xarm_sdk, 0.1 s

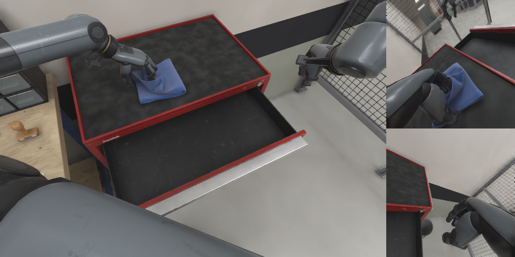R 620 -127 1092, 14 1 -99, 99 8 14, 24, tips 17 26 124, 25 67 125, 6 67 124, -14 68 121. L 525 359 1004, 0 1 -100, -65 76 0, 52, tips 17 -12 123, 27 -81 125, 6 -81 125, -16 -81 121. Camera 115 24 1493, 50 18 -84, 34 -94 0
right.set_servo_cartesian([620.3, -127.2, 1092.2, 172.1, 0.0, 94.5])
right.set_gripper_position(216)
right.move_thumb(16.8, 26.3, 123.8)
right.move_index(25.3, 67.1, 124.8)
right.move_middle(5.6, 67.3, 124.4)
right.move_ring(-14.4, 67.6, 121.1)
left.set_servo_cartesian([525.2, 358.8, 1004.1, 179.8, 0.2, -139.6])
left.set_gripper_position(461)
left.move_thumb(16.8, -12.5, 123.4)
left.move_index(26.7, -80.9, 124.6)
left.move_middle(5.6, -81.2, 124.5)
left.move_ring(-15.7, -81.2, 121.0)

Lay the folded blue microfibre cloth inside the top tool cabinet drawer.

right.set_servo_cartesian([620.4, -127.5, 1092.0, 172.1, 0.0, 94.5])
right.set_gripper_position(218)
right.move_thumb(16.8, 25.6, 123.8)
right.move_index(25.1, 67.5, 124.8)
right.move_middle(5.6, 67.6, 124.9)
right.move_ring(-14.8, 67.6, 121.1)
left.set_servo_cartesian([508.5, 369.9, 1005.9, 179.7, 0.0, -139.7])
left.set_gripper_position(460)
left.move_thumb(16.7, -12.6, 123.4)
left.move_index(27.2, -81.2, 124.3)
left.move_middle(5.6, -81.6, 124.0)
left.move_ring(-15.2, -81.4, 121.0)
